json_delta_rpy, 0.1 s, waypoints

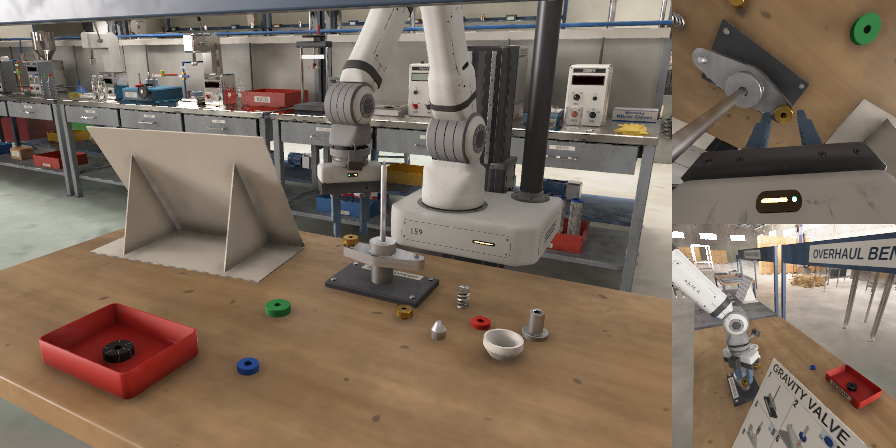R 458 -52 99, 0 0 -100, 66 -75 0, 37. Base. Camera 1275 421 420, -81 -50 -31, -52 85 -1

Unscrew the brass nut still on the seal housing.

{"arm": {"position": {"x": 0.0, "y": 0.0, "z": -12.0}, "rotation": {"roll": 0.0, "pitch": 0.0, "yaw": 0.1}}, "base": {"forward": 0.2, "left": 0.0, "turn_left": 0.0}}
